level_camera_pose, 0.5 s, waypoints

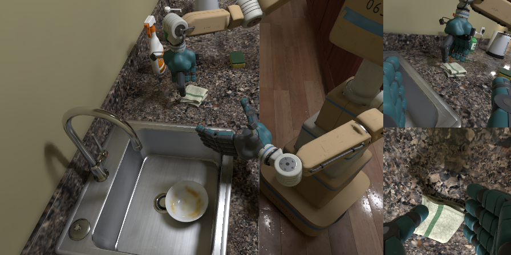R -94 717 843, 0 100 0, 2 0 100, 66, tips 0 -48 180, 43 44 184, 14 44 184, -14 44 184, -43 44 184. L 65 659 569, -57 11 81, 78 -23 58, 156, tips 0 97 180, 43 -93 183, 14 -93 183, -14 -93 183, -43 -93 183. Camera 1650, -6 77 64, 100 8 0
R477679461500600500502500600066t500500500i500500500m500500500r500500500l500500500 L516665392443511581578477558156t500500500i500500500m500500500r500500500l500500500

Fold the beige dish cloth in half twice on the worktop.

R474679460500600499467501594047t500511500i500489500m500489500r500489500l500489500
